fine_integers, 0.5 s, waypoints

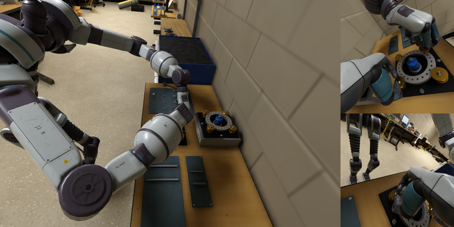R 576 -95 853, 0 0 -100, -59 80 0, 5, tips 24 40 133, 27 76 135, 9 54 93. L 702 28 855, -2 1 -100, -30 95 2, 5, tips 24 -40 134, 26 -77 135, 9 -54 93. Base. Camera 548 -707 1554, 9 74 -66, 100 -5 8
57622,-9490,85305,9837,-29832,-72,508,2438,3972,13295,2691,7647,13543,868,5394,9278,70215,2816,85481,4689,-30906,-229,528,2410,-3975,13354,2636,-7669,13509,866,-5416,9295,0,0,0

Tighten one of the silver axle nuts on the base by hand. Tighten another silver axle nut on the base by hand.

57337,-9320,85410,17890,-25655,24,636,2433,3985,13283,2690,7649,13538,869,5396,9292,70124,3010,85463,13357,-28397,34,565,2413,-3900,13357,2623,-7661,13500,864,-5423,9314,-32,39,0
